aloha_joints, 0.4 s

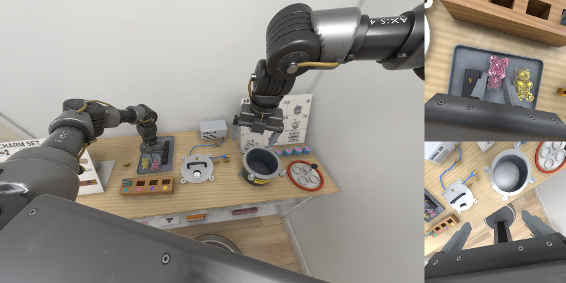R joints 115 6 -98 104 -79 23 -171, 456 -34 1134, 0 0 -100, 0 -100 0, 110. L joints 75 42 -112 64 -71 17 -50, 463 436 799, -33 -11 -94, -31 95 0, 33. Torso joints 800. Base. Camera 125 19 1491, 62 16 -77, 25 -97 0
[1.310, 0.731, -1.962, 1.109, -1.247, 0.299, -0.868, 0.30, 2.011, 0.109, -1.703, 1.824, -1.377, 0.402, -2.987, 1.00, 0.800, 0.000, 0.000, 0.000]

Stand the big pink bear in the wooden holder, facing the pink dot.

[1.360, 0.899, -1.891, 1.370, -1.185, 0.210, -0.809, 0.00, 2.011, 0.106, -1.702, 1.828, -1.377, 0.400, -2.981, 1.00, 0.801, 0.000, 0.000, 0.000]
